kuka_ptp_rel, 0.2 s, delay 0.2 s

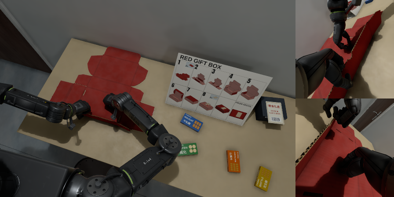R joints 49 37 -77 96 68 -45 -18, 466 -50 15, 0 0 -100, 33 94 0, 3, tips 10 32 104, 18 48 105, 3 47 105, -10 48 102, -24 50 92. L joints 70 39 -108 126 23 -64 76, 387 46 58, -2 3 -100, -86 50 3, 4, tips 13 -15 91, 16 -27 64, 5 -37 62, -8 -34 55, -18 -33 50. Torso joints 741. Base. Camera 140 -334 1027, 38 9 -92, 24 -97 0

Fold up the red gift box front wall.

R: GRIP(4.5)
L: PTP_REL {A1 4.81, A2 2.10, A3 0.01, A4 -2.34, A5 6.97, A6 5.10, A7 -5.64}
L: GRIP(4.0)
